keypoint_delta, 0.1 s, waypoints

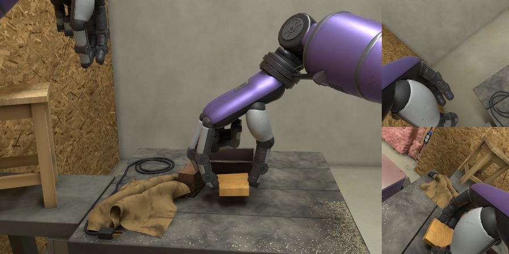R 84 373 863, 0 100 1, -100 0 3, 63, tips 26 36 217, 42 124 219, 11 126 219, -17 71 109, -37 70 99. L -263 122 1084, 0 100 0, -14 0 -99, 32, tips 26 -52 218, 42 -111 219, 11 -111 219, -17 -70 115, -37 -69 104. Camera 438, -1 28 96, 100 3 0

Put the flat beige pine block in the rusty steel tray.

R498467522486499498515499497t502523496i499488498m500488497r500501495l501501496 L500500500500500504498500495t500500500i500500501m500500500r500500500l500500500
